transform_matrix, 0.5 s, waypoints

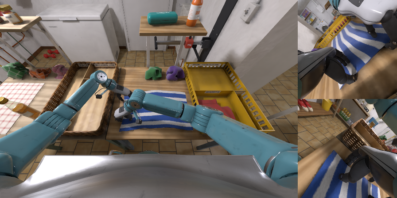R 344 140 16, 0 -6 -100, -1 100 -6, 41, tips 15 19 124, 21 74 125, 4 75 125. L 483 148 16, 0 -4 -100, 0 100 -4, 45, tips 15 -16 125, 21 -77 126, 4 -77 125. Base. Head 0 57. Camera 127 0 581, 54 0 -84, 0 -100 0
right matrix: -1.000 -0.006 0.002 0.344 -0.006 0.998 -0.064 0.140 -0.001 -0.064 -0.998 0.016; gripper: 0.041; thumb: 0.015 0.019 0.124; index: 0.021 0.074 0.125; middle: 0.004 0.075 0.125
left matrix: -1.000 -0.002 0.004 0.483 -0.003 0.999 -0.039 0.148 -0.004 -0.039 -0.999 0.016; gripper: 0.045; thumb: 0.015 -0.016 0.125; index: 0.021 -0.077 0.126; middle: 0.004 -0.077 0.125
base: 0.000 0.000 0.000
head: 0.001 1.000

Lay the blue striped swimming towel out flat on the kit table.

right matrix: -1.000 -0.006 0.002 0.343 -0.006 0.997 -0.072 0.133 -0.001 -0.072 -0.997 0.014; gripper: 0.012; thumb: 0.016 0.038 0.121; index: 0.021 0.062 0.123; middle: 0.004 0.067 0.124
left matrix: -1.000 -0.003 0.006 0.483 -0.003 0.999 -0.049 0.142 -0.005 -0.049 -0.999 0.013; gripper: 0.031; thumb: 0.015 -0.024 0.125; index: 0.021 -0.069 0.126; middle: 0.004 -0.069 0.125
